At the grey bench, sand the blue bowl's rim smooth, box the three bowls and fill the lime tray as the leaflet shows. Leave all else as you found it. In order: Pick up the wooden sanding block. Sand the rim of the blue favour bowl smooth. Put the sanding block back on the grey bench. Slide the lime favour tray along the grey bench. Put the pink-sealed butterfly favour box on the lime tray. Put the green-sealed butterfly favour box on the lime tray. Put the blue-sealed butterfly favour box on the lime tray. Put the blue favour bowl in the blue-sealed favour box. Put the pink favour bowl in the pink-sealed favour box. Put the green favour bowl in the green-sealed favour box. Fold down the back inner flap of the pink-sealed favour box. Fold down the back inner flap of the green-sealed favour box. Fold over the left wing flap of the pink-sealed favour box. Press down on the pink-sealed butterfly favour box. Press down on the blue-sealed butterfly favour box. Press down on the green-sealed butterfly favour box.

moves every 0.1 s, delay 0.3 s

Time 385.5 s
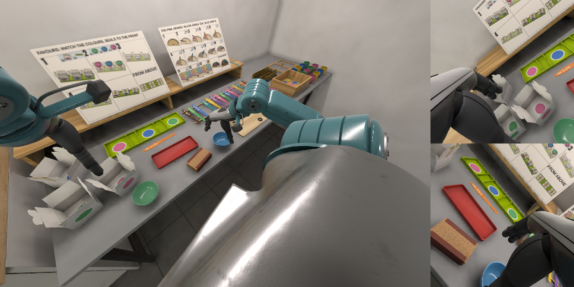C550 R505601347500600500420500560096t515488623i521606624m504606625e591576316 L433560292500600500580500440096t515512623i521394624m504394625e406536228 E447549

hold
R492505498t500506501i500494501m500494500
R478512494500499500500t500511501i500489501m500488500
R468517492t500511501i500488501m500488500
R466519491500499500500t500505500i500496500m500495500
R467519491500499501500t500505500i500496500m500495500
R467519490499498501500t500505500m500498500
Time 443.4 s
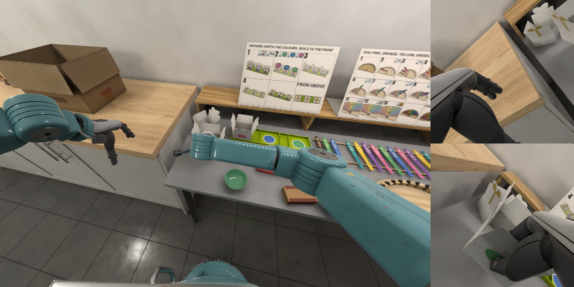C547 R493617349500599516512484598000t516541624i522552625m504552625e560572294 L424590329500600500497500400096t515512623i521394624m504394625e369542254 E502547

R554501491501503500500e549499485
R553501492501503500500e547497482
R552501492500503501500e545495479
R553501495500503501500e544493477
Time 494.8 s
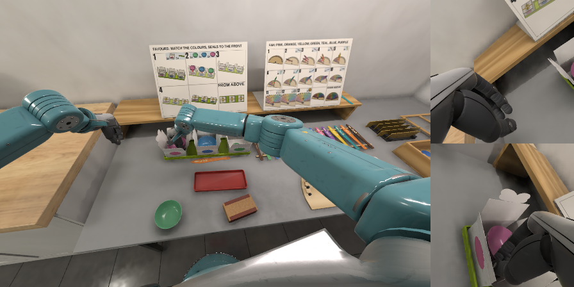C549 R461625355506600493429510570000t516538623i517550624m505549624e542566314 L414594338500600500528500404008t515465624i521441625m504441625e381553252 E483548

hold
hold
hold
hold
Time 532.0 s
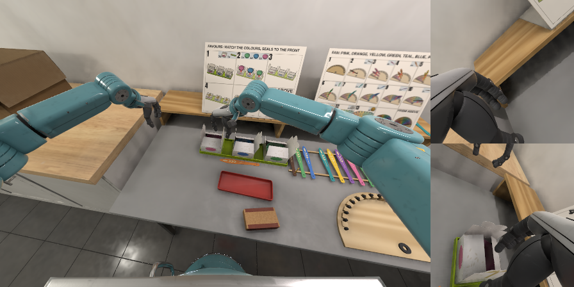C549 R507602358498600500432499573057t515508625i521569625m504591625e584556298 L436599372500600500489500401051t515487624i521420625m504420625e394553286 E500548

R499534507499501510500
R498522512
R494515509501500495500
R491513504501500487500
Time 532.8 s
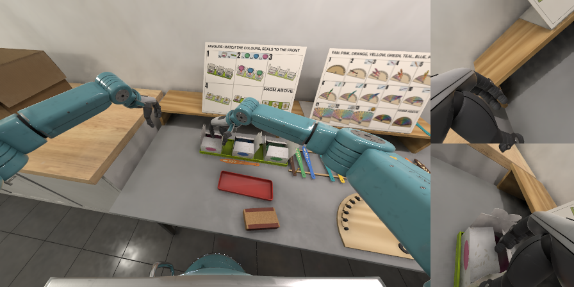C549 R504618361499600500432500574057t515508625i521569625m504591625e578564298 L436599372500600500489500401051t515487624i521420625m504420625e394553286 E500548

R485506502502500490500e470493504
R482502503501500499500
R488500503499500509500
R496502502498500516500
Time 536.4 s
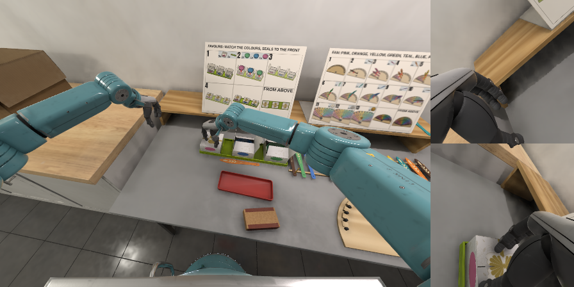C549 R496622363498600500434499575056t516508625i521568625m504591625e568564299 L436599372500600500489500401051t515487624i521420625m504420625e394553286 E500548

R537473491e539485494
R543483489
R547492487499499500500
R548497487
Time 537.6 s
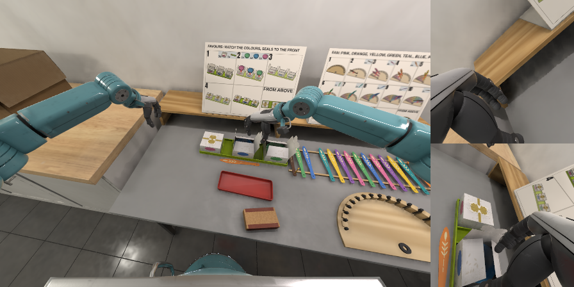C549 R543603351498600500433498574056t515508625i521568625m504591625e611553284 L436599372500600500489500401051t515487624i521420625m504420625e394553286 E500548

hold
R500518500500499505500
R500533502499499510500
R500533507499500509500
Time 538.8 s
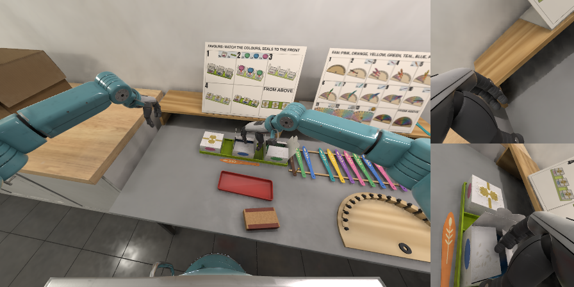C549 R540619354506600500432504574056t515508625i521568625m504591625e606560286 L436599372500600500489500401051t515487624i521420625m504420625e394553286 E500548

R483502504501500499500
R488502502499500509500
R495502501498500516500
R500503501498500519500
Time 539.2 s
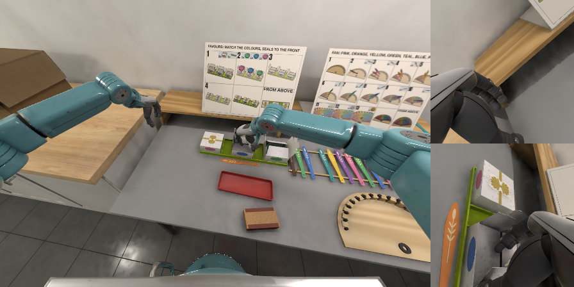C549 R536622355524597502434514574056t515508625i521568625m504591625e597559292 L436599372500600500489500401051t515487624i521420625m504420625e394553286 E500548

R501503501498500519500
R501502501499500512500
R501497501
R501481500500500500500t501501500
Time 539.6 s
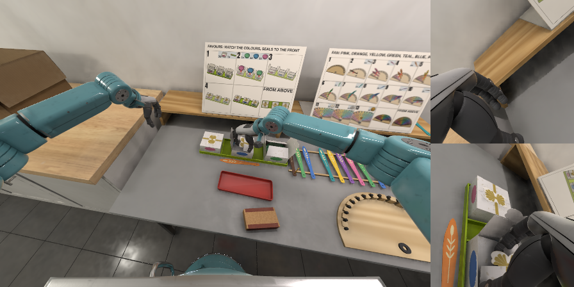C549 R533623356506600500432504574056t515508625i521568625m504591625e599562290 L436599372500600500489500401051t515487624i521420625m504420625e394553286 E500548

R500462500501500498500
R496452500501500497500
R492455501e499475508
R493472501e498483506
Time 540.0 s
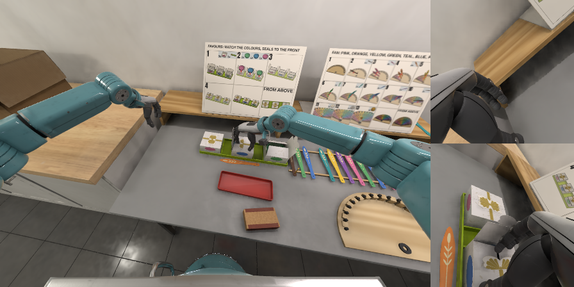C549 R533618356496600499432497574057t515508625i521568626m504591625e601562288 L436599372500600500489500401051t515487624i521420625m504420625e394553286 E500548

R497490501e498494503
R500499500e499501501
hold
hold
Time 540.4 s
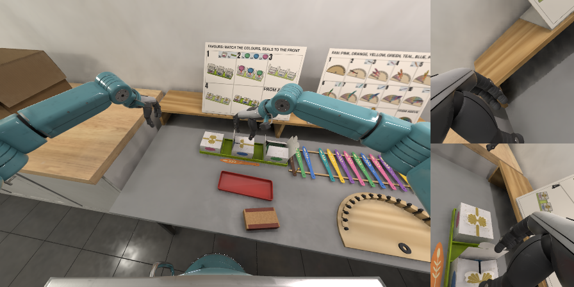C549 R531603356498600500432498574056t515508624i521568626m504591625e602554290 L436599372500600500489500401051t515487624i521420625m504420625e394553286 E500548

R478502505500501500500
R459506509
R463521508
R483534503500501500500
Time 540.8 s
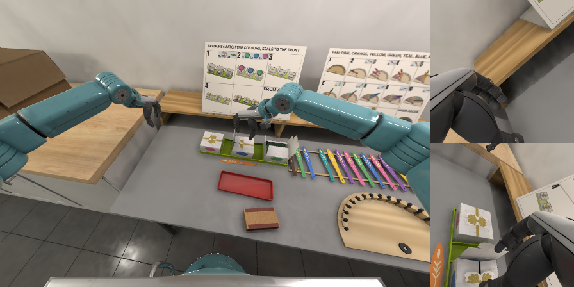C549 R530603356498600500433498574056t515508624i521568626m504591625e602554291 L436599372500600500489500401051t515487624i521420625m504420625e394553286 E500548

R510530498
R529519494
R534514493e525502486
R529516494
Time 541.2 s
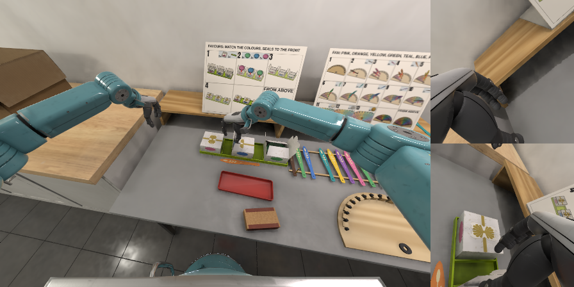C549 R518612359498600499433499575056t515508624i521568626m504591625e591558295 L436599372500600500489500401051t515487624i521420625m504420625e394553286 E500548

R519519496
R511520497
R504513499
R502502500
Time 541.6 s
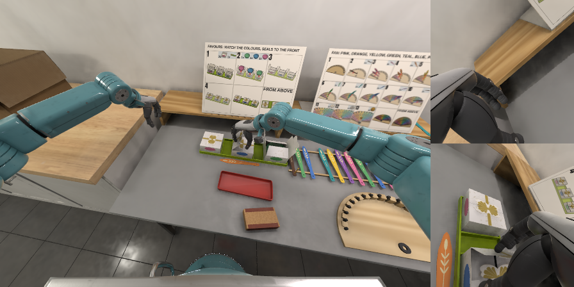C549 R531619356498600500433498575056t515508624i521568626m504591625e599561290 L436599372500600500489500401051t515487624i521420625m504420625e394553286 E500548

R503482499t499500500
R507463499
R516456496
R526461493
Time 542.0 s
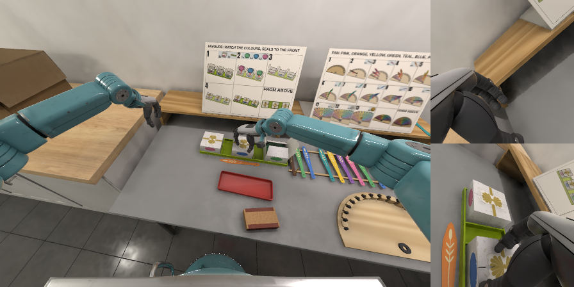C549 R533623356498600500433499575056t516508624i521568626m504591625e600563288 L436599372500600500489500401051t515487624i521420625m504420625e394553286 E500548

R536472491e527482483
R542482490499499500500
R546491488
R547497488
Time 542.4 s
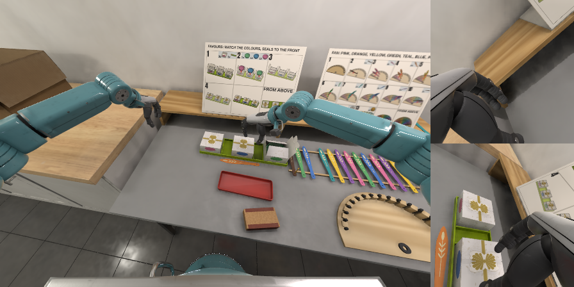C549 R541606354498600500433498575056t515508624i521568626m504591625e607556286 L436599372500600500489500401051t515487624i521420625m504420625e394553286 E500548

R548500488
R548500489500499500500
R547500488
R544500489
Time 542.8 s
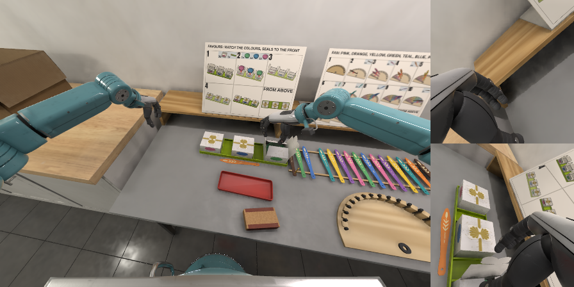C549 R560603349498600500433499574056t515508624i521568626m504591625e619552275 L436599372500600500489500401051t515487624i521420625m504420625e394553286 E500548

R528501493
R511500498
hold
hold
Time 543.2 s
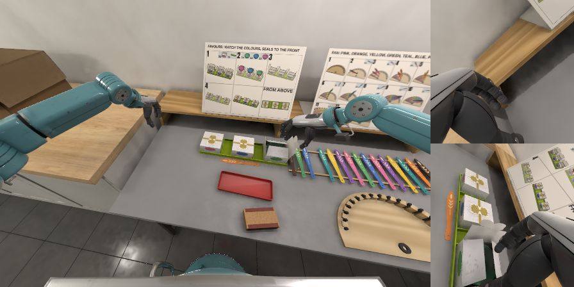C549 R579602344498600500432498574056t515508624i521568626m504591625e627550264 L436599372500600500489500401051t515487624i521420625m504420625e394553286 E500548

hold
R500519499499500505500
R500535500499501510500e498512500
R499534506499501509500
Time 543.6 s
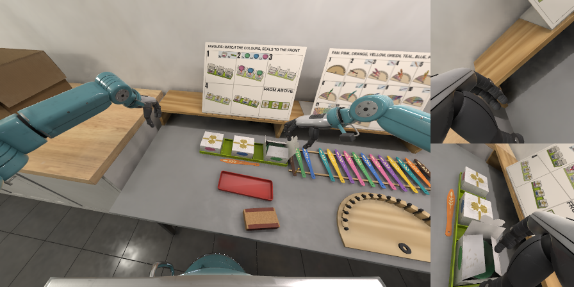C549 R580602344498600500432499574056t515508624i521568626m504591625e628550262 L436599372500600500489500401051t515487624i521420625m504420625e394553286 E500548

R497522512
R493515510500500494500
R490512504501500486500
R489510501502500483500
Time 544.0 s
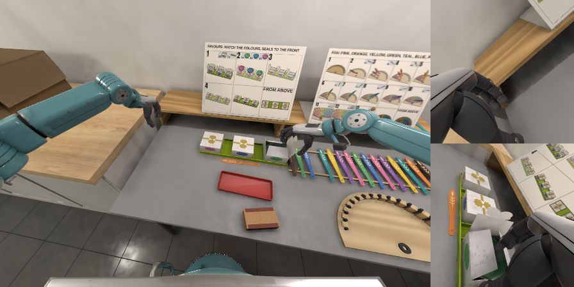C549 R579614345487599498433493574056t515508624i521568626m504591625e627554263 L436599372500600500489500401051t515487624i521420625m504420625e393553286 E500548

R490510501502500482500
R490511501502500482500
R489510501502500483500
R485506503502500490500
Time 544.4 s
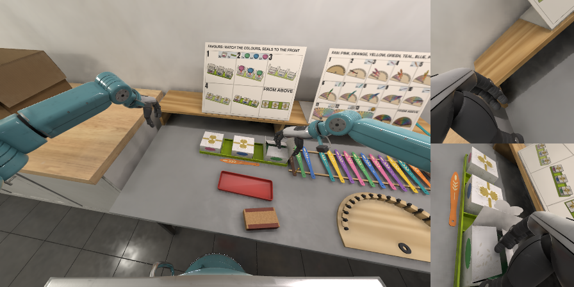C549 R576619347506600500433504574056t515508624i521568626m504591625e623555268 L436599372500600500489500401051t515487624i521420625m504420625e394553286 E500548

R483503504501500499500
R488502503499500509500
R496502501498500516500
R501503501498500520500e506503491
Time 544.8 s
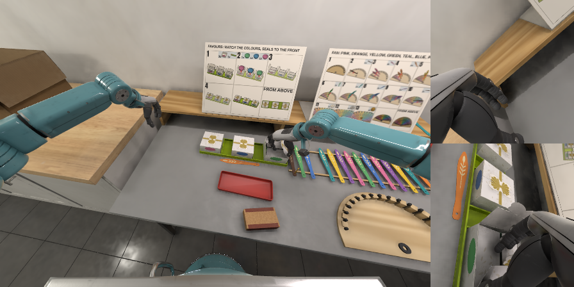C549 R572622348524597502435515574056t515508624i521568626m504591625e619556274 L436599372500600500489500401051t515487624i521420625m504420625e394553286 E500548

R501503501499500519500
R501501502499500512500
R501498501t501501500
R500481500500500499500t502502500
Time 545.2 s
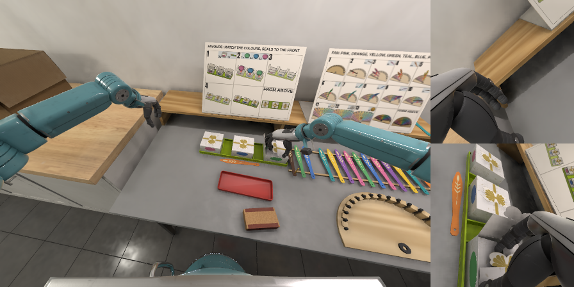C549 R569624349502600500433502574057t515508624i521568626m504591625e619557273 L436599372500600500489500401051t515487624i521420625m504420625e394553286 E500548

R499460500501500497500t502502500
R492452501t500501500
R482458503500500499500t499500500
R468477506
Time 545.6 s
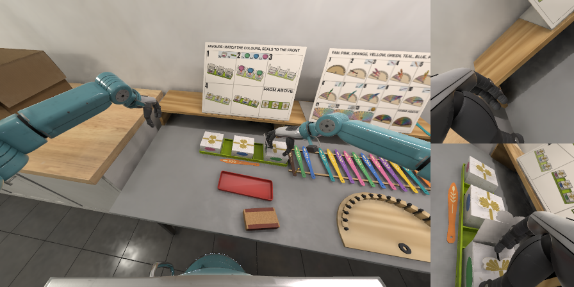C549 R569618349496600499433498574056t516508624i521568626m504591625e621557271 L436599372500600500489500401051t515487624i521420625m504420625e394553286 E500548

R460498508e482499523
R472522505t500499500
R493534502
R516530496
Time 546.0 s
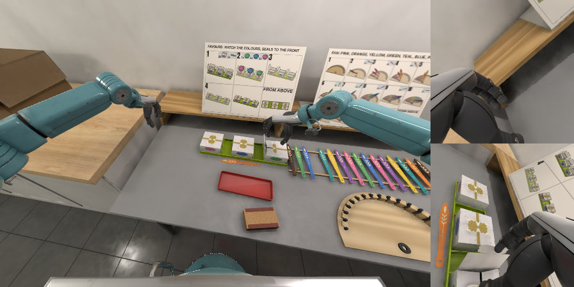C549 R559605351498600500433499574056t515509624i521568626m504591625e619552275 L436599372500600500489500401051t515487624i521420625m504420625e394553286 E500548

R531516494
R533511494
R527514494
R518519496
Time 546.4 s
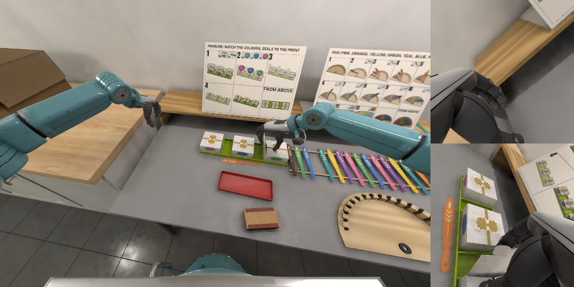C549 R557615351498600499433499574056t515508624i521568626m504591625e616555277 L436599372500600500489500401051t515487624i521420625m504420625e394553286 E500548

R511519498
R504513499
R501501500
R501480499
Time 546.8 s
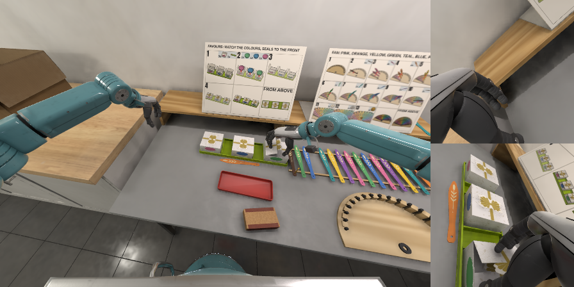C549 R569622349498600500433499574057t515508624i521568626m504591625e620557271 L436599372500600500489500401051t515487624i521420625m504420625e394553286 E500548

R502458500
R501445500e507476498
R500448500
R500467500
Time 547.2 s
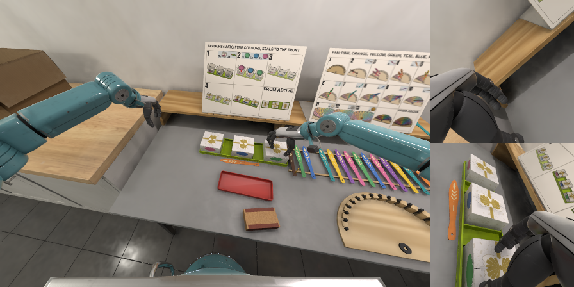C549 R570618348498600500433499574057t515508624i521568626m504591625e621557271 L436599372500600500489500401051t515487624i521420625m504420625e394553286 E500548

hold
R500499500
hold
hold
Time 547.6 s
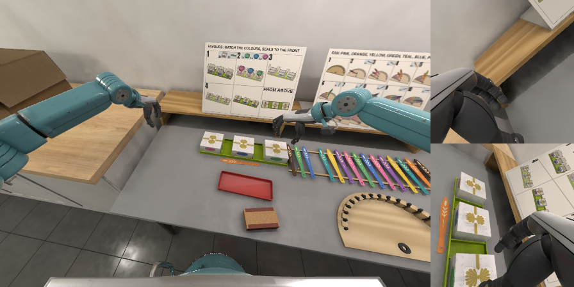C549 R570601349498600500433499574057t515508624i521568626m504591625e623549270 L436599372500600500489500401051t515487624i521420625m504420625e394553286 E500548

R505499483500500499500t500498500i500519500m500497500 Lt500505500i500494500m500494500
R511499465t500493500i500525500m500503500 Lt500511500i500489500m500489500
R514499455t500487500i500526499m500509500 Lt500516500i500485500m500485500
R513498455t500485499i500517499m500515500 Lt501514501i500483500m500483500
R513499457500500499500t500487498i500511499m500513500 Lt500516499m500484500
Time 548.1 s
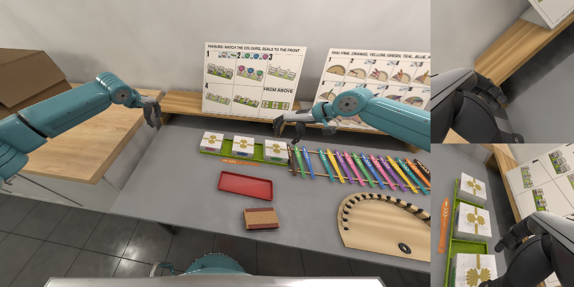C549 R570601348498600500433499574057t515508624i521569626m504591625e625549268 L436599372500600500489500401052t515487624i521420625m504420625e394553286 E500548

R513499457t500492499 Li500492498
R513499456i500505499
R512499459
R508499474
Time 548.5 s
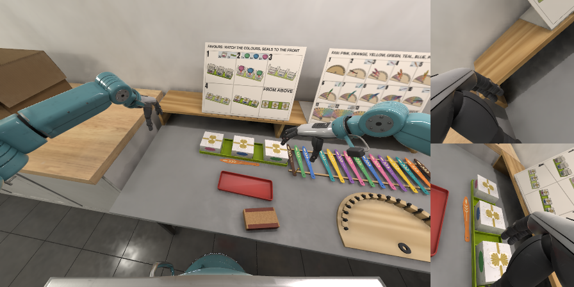C549 R576600328500600501433499574096t515492624i521601625m504604625e633545251 L436599372500600500489500401093t515506625i521398625m504398626e394553286 E500548

hold
hold
hold
hold
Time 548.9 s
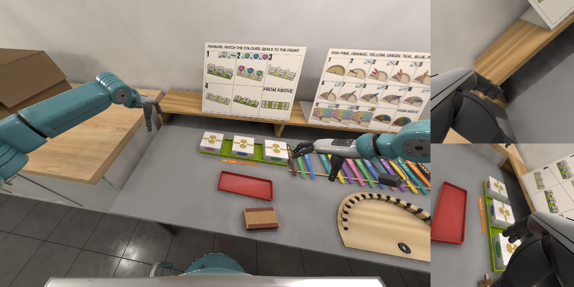C549 R581599312500600501433499574096t515487623i521606624m504606625e636540236 L436599372500600500489500401096t515512623i521399626m504394626e394553286 E500548

hold
hold
hold
hold
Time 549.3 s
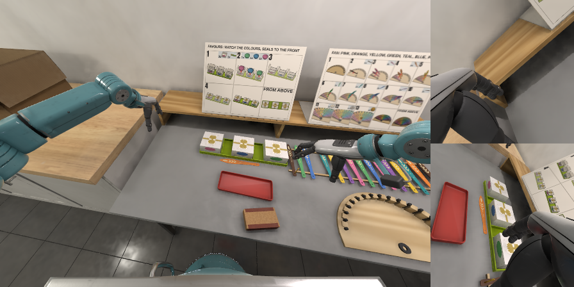C549 R581599312500600500433500574096t515488623i521606624m504606625e636540235 L436599372500600500489500401096t515512623i521399626m504394626e394553286 E500548

hold
hold
hold
hold
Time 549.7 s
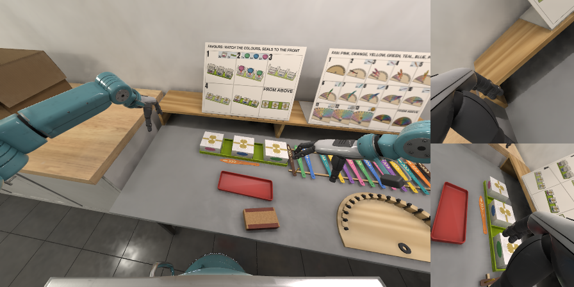C549 R581599312500600500433500574096t515488623i521606624m504606625e636540236 L436599372500600500489500401096t515512623i521399626m504394626e394553286 E500548

hold
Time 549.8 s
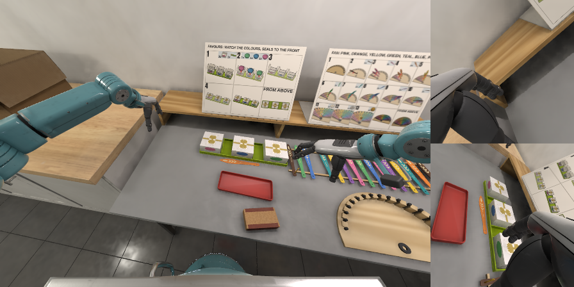C549 R581599312500600500433500574096t515488623i521606624m504606625e636540236 L436599372500600500489500401096t515512623i521399626m504394626e394553286 E500548

hold
hold
hold
hold
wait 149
done
